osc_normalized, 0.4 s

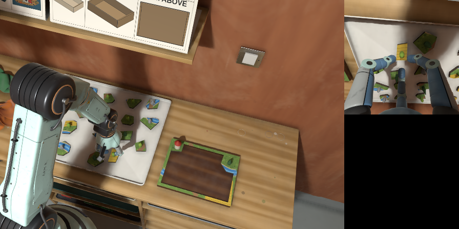R 362 -61 78, 0 0 -100, 43 90 0, 30, tips 0 -23 146, 20 11 147, -20 12 147. Base. Camera -83 -381 1200, 51 10 -85, 27 -96 4

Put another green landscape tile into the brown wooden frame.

[0.012, 0.007, -0.215, 0.000, 0.000, 0.000, 0.58, 0.000, 0.000, 0.000, 0.000, 0.000, 0.000, 0.000, 0.000, 0.000, 0.000, 0.000, 0.000]
